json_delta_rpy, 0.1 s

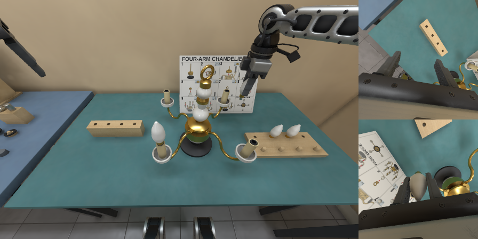R 527 -254 224, 0 0 -100, -97 23 0, 33. L 365 353 356, 20 8 -98, 64 -77 7, 76. Base. Head 0 46. Camera 121 0 478, 70 0 -72, 0 -100 0

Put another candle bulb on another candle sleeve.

{"right": {"position": {"x": 9.4, "y": 12.2, "z": 12.6}, "rotation": {"roll": 0.0, "pitch": -0.5, "yaw": 5.3}, "grip": 0.00}}
